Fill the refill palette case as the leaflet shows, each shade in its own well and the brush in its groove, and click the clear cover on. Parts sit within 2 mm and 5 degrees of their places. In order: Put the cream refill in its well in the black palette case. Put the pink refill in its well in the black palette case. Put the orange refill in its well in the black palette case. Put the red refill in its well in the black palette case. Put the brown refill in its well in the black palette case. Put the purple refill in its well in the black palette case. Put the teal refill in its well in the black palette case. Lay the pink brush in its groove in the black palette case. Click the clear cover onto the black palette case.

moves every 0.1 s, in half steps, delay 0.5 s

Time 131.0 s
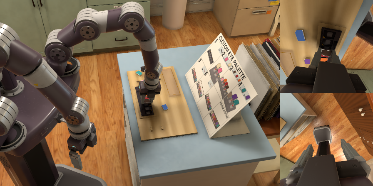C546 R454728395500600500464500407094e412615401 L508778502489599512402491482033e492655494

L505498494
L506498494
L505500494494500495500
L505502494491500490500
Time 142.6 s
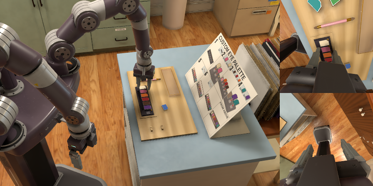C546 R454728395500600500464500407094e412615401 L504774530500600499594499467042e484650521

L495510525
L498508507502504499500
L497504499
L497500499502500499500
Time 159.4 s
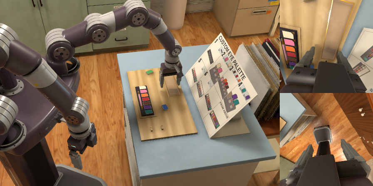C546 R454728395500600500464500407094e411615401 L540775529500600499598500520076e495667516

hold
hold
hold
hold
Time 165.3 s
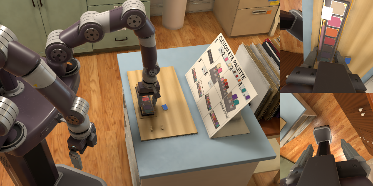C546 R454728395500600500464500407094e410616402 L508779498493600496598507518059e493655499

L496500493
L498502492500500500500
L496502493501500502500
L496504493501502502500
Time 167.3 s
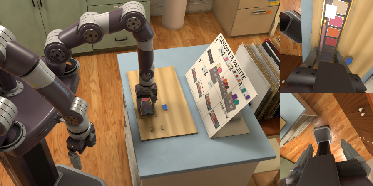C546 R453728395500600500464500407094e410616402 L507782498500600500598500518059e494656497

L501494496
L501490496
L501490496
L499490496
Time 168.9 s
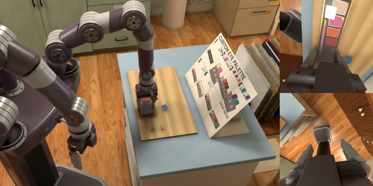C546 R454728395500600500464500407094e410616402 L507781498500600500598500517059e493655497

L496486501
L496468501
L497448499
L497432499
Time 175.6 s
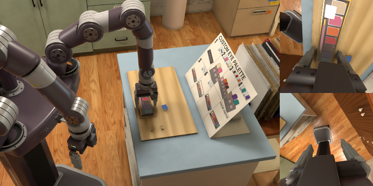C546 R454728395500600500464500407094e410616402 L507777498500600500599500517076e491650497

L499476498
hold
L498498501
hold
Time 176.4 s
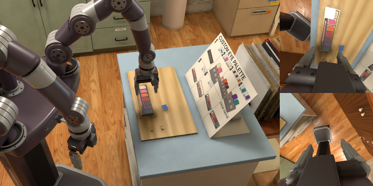C546 R454728395500600500464500407094e410616402 L507757498500600500599500517076e481635497

hold
hold
hold
hold
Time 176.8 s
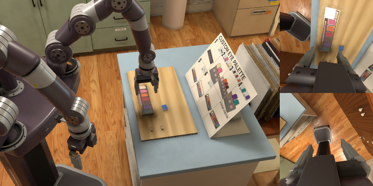C546 R454728395500600500464500407094e410616402 L507757498500600500599500517076e481635497

hold
hold
hold
hold
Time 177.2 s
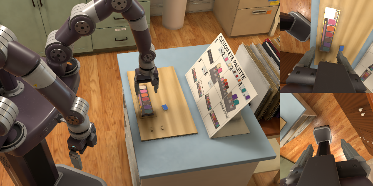C546 R454728395500600500464500407094e410616402 L507757498500600500599500517076e481635497

done
